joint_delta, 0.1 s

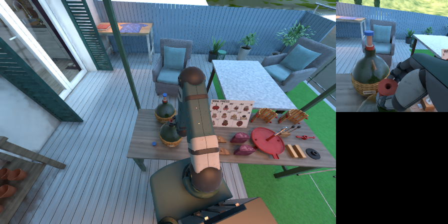R joints 9 51 138 -61 48, 506 -34 1019, 45 38 -80, 70 -71 5, 35, tips 15 19 125, 21 70 125, 5 69 125. Torso joints 858. Base. Head -17 52. Camera 12 151 1804, 59 -18 -78, -29 -96 0

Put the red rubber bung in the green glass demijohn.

R500500500500498485t501508499i500495499m500498499 B500500500 E500500
